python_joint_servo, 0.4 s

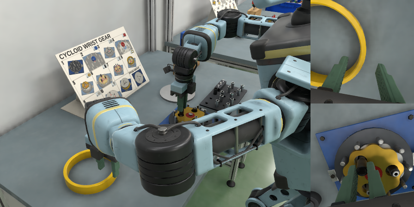R joints 111 7 -99 96 -90 81 -92, 420 38 86, 0 0 -100, 0 -100 0, 17. L joints 120 70 -113 101 -90 75 -60, 459 431 67, 0 0 -100, -100 0 0, 47. Torso joints 455. Base. Camera 12 855 688, 46 -70 -54, -84 -54 0
right.servo_j([1.941, 0.125, -1.729, 1.667, -1.576, 1.416, -1.599])
right.gripper.move(0.017)
left.servo_j([2.088, 1.223, -1.973, 1.766, -1.568, 1.308, -1.040])
left.gripper.move(0.047)
torso.move(0.455)
base.move(0.000, 0.000, 0.000)

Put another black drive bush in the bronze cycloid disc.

right.servo_j([1.927, 0.122, -1.740, 1.661, -1.590, 1.404, -1.600])
right.gripper.move(0.000)
